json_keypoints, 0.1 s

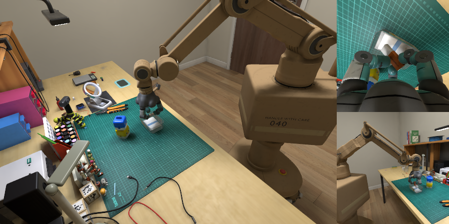R 241 -647 815, 1 1 -100, 71 70 1, 23, tips 0 -17 105, 21 12 110, -21 12 110. Camera 881 -394 1327, -77 -20 -60, -19 98 -7
{"arm": {"points": [240.0, -647.9, 934.6, 225.7, -662.0, 814.4, 256.2, -632.1, 814.8], "thumb": [0.0, -16.6, 104.9], "index": [21.1, 12.2, 110.2], "middle": [-21.1, 12.2, 109.6]}}

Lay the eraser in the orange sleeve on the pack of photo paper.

{"arm": {"points": [241.8, -649.6, 920.1, 232.9, -658.4, 800.0, 252.6, -639.1, 800.3], "index": [11.8, 6.4, 100.9], "middle": [-11.8, 6.5, 100.6]}}
